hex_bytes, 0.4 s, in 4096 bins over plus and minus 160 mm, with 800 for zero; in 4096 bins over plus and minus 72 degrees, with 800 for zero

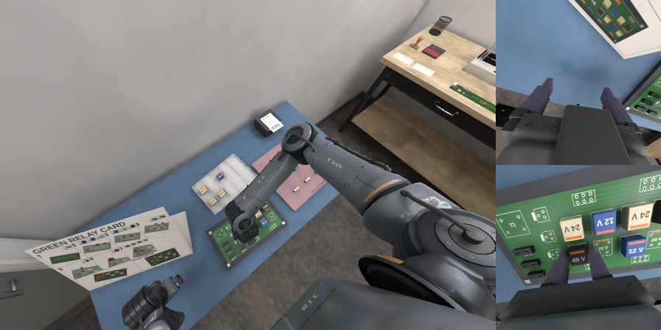R -5 842 67, 0 100 0, 82 0 57, 38. L -268 778 -124, 0 100 0, 68 0 74, 94. Base. Camera 1738, 0 90 43, 100 0 0

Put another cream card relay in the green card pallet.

8807F269C7FE8017F298F800800800800800800000800800800
